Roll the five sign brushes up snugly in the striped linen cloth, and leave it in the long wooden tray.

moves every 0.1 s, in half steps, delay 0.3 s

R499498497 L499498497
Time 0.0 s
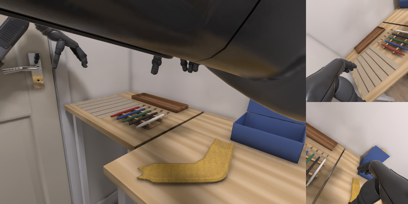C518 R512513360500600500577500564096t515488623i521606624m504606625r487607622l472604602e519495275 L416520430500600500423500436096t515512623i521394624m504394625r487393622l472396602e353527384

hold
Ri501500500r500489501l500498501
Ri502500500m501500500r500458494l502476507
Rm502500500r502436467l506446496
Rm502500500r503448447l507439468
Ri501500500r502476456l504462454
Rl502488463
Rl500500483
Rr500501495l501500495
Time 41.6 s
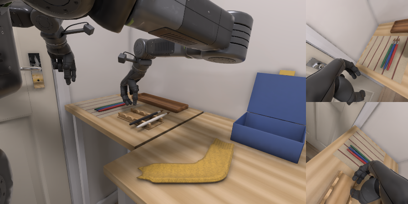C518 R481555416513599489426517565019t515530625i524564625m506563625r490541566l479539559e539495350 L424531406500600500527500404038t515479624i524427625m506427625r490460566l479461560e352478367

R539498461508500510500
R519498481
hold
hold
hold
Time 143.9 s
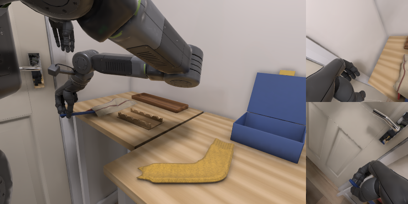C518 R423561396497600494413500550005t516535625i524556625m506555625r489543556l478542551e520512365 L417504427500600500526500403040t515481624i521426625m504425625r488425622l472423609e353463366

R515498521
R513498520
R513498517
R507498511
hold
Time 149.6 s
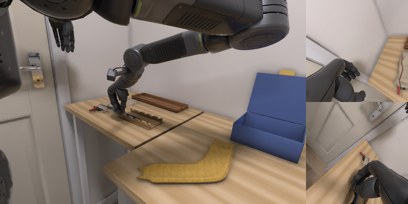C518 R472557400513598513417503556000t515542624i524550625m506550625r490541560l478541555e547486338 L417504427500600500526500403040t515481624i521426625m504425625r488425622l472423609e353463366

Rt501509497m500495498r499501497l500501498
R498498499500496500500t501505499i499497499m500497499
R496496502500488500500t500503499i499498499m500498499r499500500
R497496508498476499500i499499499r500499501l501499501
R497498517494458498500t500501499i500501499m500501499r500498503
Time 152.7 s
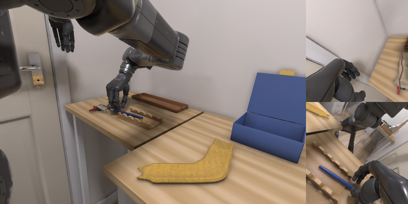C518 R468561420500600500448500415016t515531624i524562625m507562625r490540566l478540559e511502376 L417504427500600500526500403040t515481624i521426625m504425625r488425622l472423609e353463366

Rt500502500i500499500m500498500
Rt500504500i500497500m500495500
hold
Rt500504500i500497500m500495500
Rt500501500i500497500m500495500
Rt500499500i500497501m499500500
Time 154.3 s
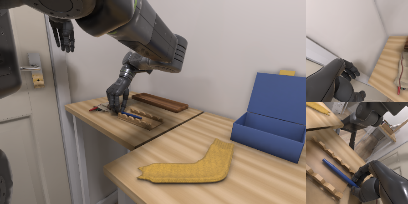C518 R468565419500600500448500415008t515535624i524559625m506557625r490540562l479540556e511504376 L417504427500600500526500403040t515481624i521426625m504425625r488425622l472423609e353463366

R502494497
R506492494
R508488491r500501498l500500499
R515484488
R516478486
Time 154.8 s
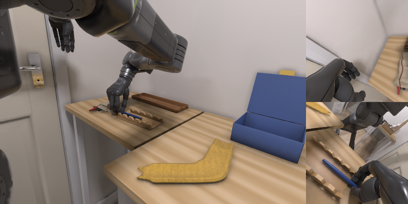C518 R468564419500600500448500415007t515535624i524558625m506557625r490541559l478541553e511504376 L417504427500600500526500403040t515481624i521426625m504425625r488425622l472423609e353463366

R518474486
R516470486
R515472488
R510478492
R506486494
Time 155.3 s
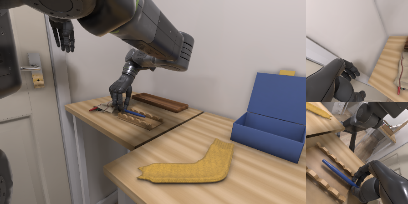C518 R471561417500600500448500415007t515535624i524558625m506557625r490541557l478541552e515502374 L417504427500600500526500403040t515481624i521426625m504425625r488425622l472423609e353463366

R500492496
hold
hold
hold
R501498498500508500500
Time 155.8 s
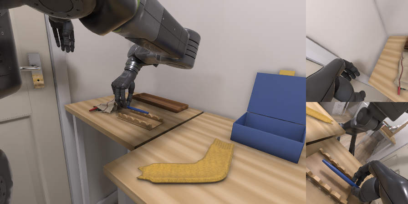C518 R474557416500600500448500415007t515535624i524558625m506557625r490541557l478541552e518501372 L417504427500600500526500403040t515481624i521426625m504425625r488425622l472423609e353463366

R506498499500520500500
R510496499500536500500
R514498500500548500500e536492473
R514498500500558500500
R516498501500562500500
R516496501500564500500
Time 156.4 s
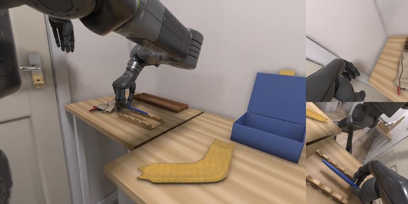C518 R475557416500600500438500422007t515535624i524558625m506557625r490541557l478541552e520501370 L417504427500600500526500403040t515481624i521426625m504425625r488425622l472423609e353463366

R516498501500564500500
R516498501500564500500
R516498501502562501500
R516498501502564501500
R517498499500564500500
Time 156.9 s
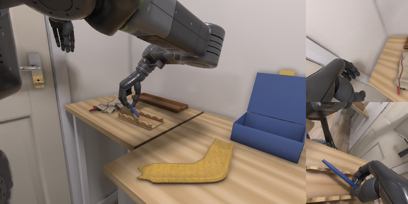C518 R479557417501600499407500462007t515535624i524558625m506557625r490541557l478541552e531499361 L417504427500600500526500403040t515481624i521426625m504425625r488425622l472423609e353463366

R517498499500564500500
R516498501500562500500
R514496500502562501500
R513498499500556500500
R510498499500544500500
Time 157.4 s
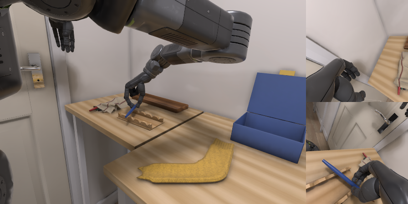C518 R483557417500600499401500515007t515535624i524558625m506557625r490541557l478541552e540494349 L417504427500600500526500403040t515481624i521426625m504425625r488425622l472423609e353463366

R507498500500530500500
R503496499502516501500
hold
hold
hold
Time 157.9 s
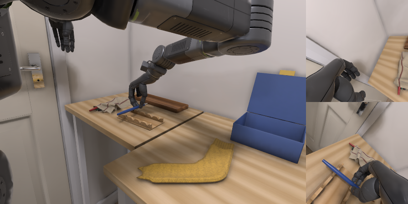C518 R487557418500600499416500554007t515535624i524558625m506557625r490541557l478541552e545489342 L417504427500600500526500403040t515481624i521426625m504425625r488425622l472423609e353463366

Lt500501500i500498500
Lt500507501i500493501m500495501r500505498l500501500
Lt500515502i501480502m501485502r501520486l503516496
Rt499506499r500501500 Lt500525500i502476500m501480501r502532467l506534481
Lt500524498i502478498m502477500r502528454l506535463
Lm501482498r502514463l506520457
Lt500508498l502505472
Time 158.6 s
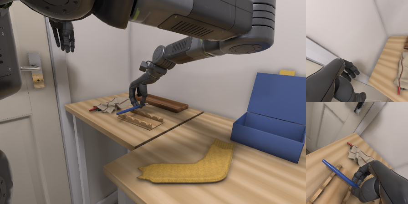C518 R487557418499600499417500556007t515535624i524558625m506557625r490541557l478541552e545488341 L417504427500600500526500403054t515487626i521417627m504420626r488433618l473427609e353463366

Li501498499l500500487
Lr500500498
Lr500500498l500500497
R496498495 Lt500495501i500509501m500506500r500499496
R492500490 Lt500489501i500514501m500512500
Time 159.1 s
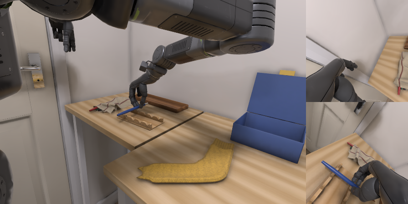C518 R487557418499600499417500556007t514535625i524558625m506557625r490542557l478541552e545488341 L417504427499600500526500403096t515512623i523395625m506394625r490460570l479461562e353463366

R487504483 Lt500488501i500515501m500513500
R482508477 Lt500487500i500513500m500512500
R481514478 Lt500488500i500513500m500512500
R486518484 Lt500487500i500512500m500512500
R492518490 Lt500487500i500512500m500512500
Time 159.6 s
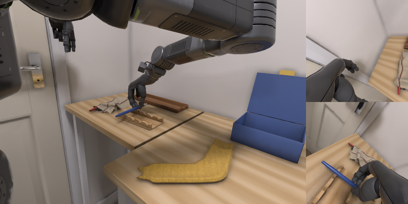C518 R485558416499600499417500556007t514535625i524558625m506557625r490542557l478541552e545488341 L417504427500600500526500403078t515501624i524410625m506406625r490459566l479461559e353463366

R498514496500502500500 Lt500489500i500512500m500512500
Rt500503499i500499500m500498500 Lt500490500i500505500m500512500
R498504499t500501500i500501500m500500501 Lt500491500i500505500m501505500
Rt500499500i500502500m500501500 Lt500497500i500502500m501505500
Rt500499500i500503500m500502500 Lt500497500m500502500
